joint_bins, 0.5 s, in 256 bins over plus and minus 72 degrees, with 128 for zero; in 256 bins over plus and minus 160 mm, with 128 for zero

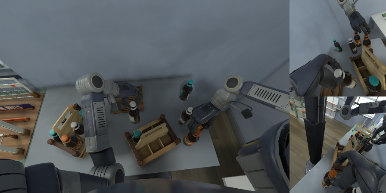R joints 78 75 -122 93 114 -73 -88, 262 -276 229, -31 -5 -95, -18 98 1, 48, tips 15 15 124, 24 78 125, 6 78 125, -10 41 66, -21 39 59. L joints -67 21 65 105 16 -100 -50, 389 16 280, -14 -8 -99, -51 86 0, 18, tips 15 -29 124, 24 -62 126, 6 -64 125, -10 -42 56, -22 -42 51. Torso joints 830. Base. Head -6 60. Camera 100 -9 854, 49 -5 -87, -10 -99 0

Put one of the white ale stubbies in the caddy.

128 128 128 128 128 128 128 129 128 128 128 128 128 128 128 128 128 128 128 128 128 128 128 112 122 126 133 128 135 144 9 128 128 128 128 128 128 128 128 128 128 128 128 128 128 128 128 128 128 128 128 128
